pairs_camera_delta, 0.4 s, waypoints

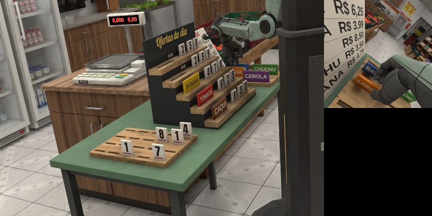R 359 -222 2165, 14 93 34, 54 -36 76, 28, tips 19 33 149, 31 80 150, 8 80 150, -13 48 79. Base. Camera 1391, -13 -94 -32

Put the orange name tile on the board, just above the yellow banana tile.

position x=+1 y=+9 z=+3 rotation rx=+0.0 ry=-0.5 rz=-0.1 grip=+1 thumb thumb_x=+0 thumb_y=+0 thumb_z=+0 index index_x=+0 index_y=+0 index_z=+0 ring ring_x=+0 ring_y=+0 ring_z=+0 | base forward=+0 left=+0 turn_left=+0.0
